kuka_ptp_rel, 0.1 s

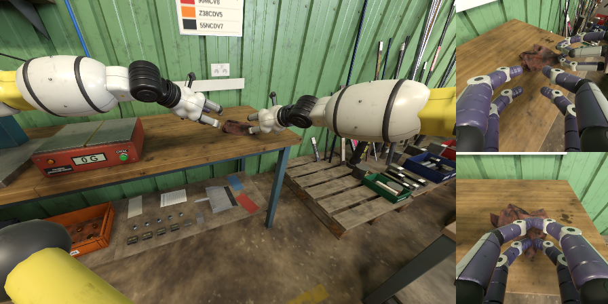R joints 116 4 -118 73 -97 16 -47, 975 232 929, 61 65 -46, 73 -68 1, 0, tips 29 -7 235, 29 11 236, -29 13 236, -29 -12 236. L joints 137 65 -119 122 -112 54 -33, 803 405 998, 82 -14 -56, -17 -99 0, 46, tips 29 36 235, 29 -36 234, -29 -36 234, -29 36 234. Torso joints 375. Camera 169 37 1260, 78 34 -53, 40 -91 0

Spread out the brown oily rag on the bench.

R: PTP_REL {A1 -2.94, A2 1.85, A3 4.48, A4 -1.05, A5 4.07, A6 2.67, A7 -9.15}
L: PTP_REL {A1 -1.26, A2 -2.10, A3 0.33, A4 0.12, A5 -2.79, A6 0.45, A7 3.83}
L: GRIP(46.2)
